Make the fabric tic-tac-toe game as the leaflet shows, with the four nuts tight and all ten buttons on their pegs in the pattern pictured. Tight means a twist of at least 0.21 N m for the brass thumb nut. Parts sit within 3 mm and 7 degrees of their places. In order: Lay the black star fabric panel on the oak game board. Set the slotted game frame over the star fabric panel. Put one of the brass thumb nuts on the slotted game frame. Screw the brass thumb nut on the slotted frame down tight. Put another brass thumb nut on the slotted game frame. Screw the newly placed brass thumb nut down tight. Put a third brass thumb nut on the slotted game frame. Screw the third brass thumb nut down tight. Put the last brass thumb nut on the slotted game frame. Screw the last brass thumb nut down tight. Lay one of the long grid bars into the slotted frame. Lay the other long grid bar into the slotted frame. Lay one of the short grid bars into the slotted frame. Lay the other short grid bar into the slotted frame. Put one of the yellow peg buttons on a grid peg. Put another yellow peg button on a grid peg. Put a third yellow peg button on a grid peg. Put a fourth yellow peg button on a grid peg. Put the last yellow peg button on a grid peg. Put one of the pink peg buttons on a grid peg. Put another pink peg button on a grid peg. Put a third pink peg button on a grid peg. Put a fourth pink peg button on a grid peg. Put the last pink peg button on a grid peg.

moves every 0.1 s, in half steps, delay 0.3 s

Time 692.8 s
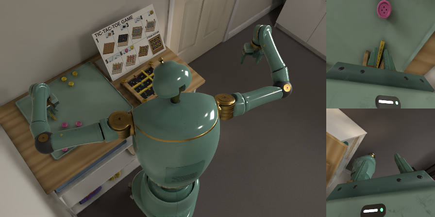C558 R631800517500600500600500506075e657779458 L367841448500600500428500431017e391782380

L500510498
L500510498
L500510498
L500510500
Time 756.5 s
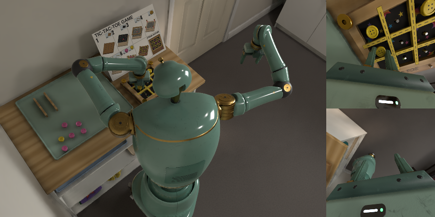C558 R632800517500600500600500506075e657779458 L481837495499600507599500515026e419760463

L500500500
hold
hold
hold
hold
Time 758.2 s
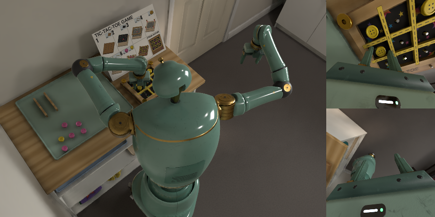C558 R631800517500600500600500506075e657779458 L481837495499600507599500515036e419760463

hold
L498494498
L498488498
L500480500
L500474500
L500482498
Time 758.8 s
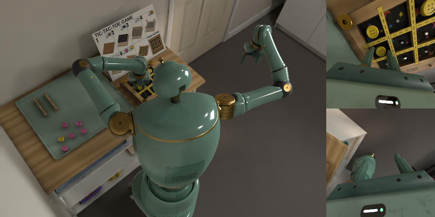C558 R631800517500600500600500506075e657779458 L481836495499600507599500515036e419760463

L500492498
hold
hold
R500498498
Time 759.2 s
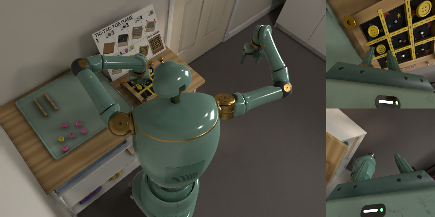C558 R631800517500600500600500506075e657779458 L481832495499600507599500515036e419757462

R500488498e500492498 L500488498e501488494
R500472496502500500500e500478498 L500472498502500500500e505466489
R501456494e498466500 L500454498e508450483
R500444496e498454500 L500446496e508444481
R500442500e496444500 L500444498e508444481
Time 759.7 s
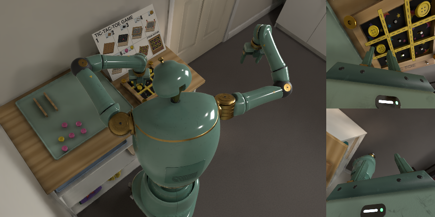C558 R632799517500600501600500506075e657778458 L481831495499600507599500515036e419756461

R500446500e496448500 L500450500e508448483
R500458498e498458500 L500458500e506456487
R500468500e498468500 L500468500e505466491
R498472502e498470500 L500472500e503470492
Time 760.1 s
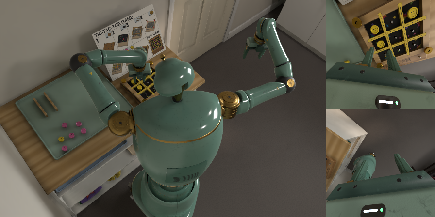C558 R632787517500600501600500506075e656769458 L481819495499600508599500515036e421745458

R498468500e498466500 L500468500e505468491
R500470500500500500500e498464498 L500472500e505470493
Re498470496 Le504480496
hold
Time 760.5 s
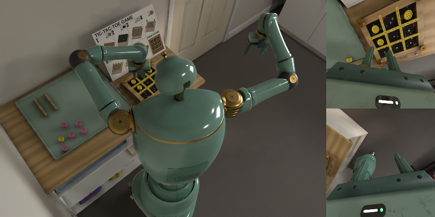C558 R631780517500600501600500506075e656761457 L481812495499600508599500515036e422737455

R500500502
R500500500500500500500
hold
hold
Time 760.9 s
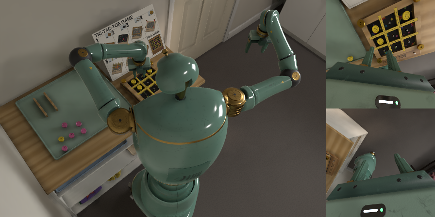C558 R632778517500600501600500506075e656755457 L481810495499600508599500515036e423733455

L495498493498500500500
L485502488498502500504
L474508481498504500500
L465514472498504500500
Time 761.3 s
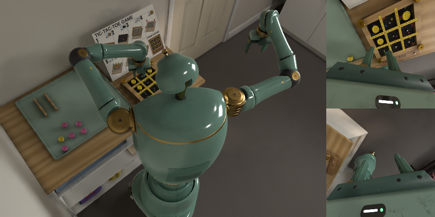C558 R632778517500600501600500506075e656756457 L481810495499600508599500515036e423733455

L454518464498506500500
L441518457498508500500
L432524448498510500500
L427530439496510500500
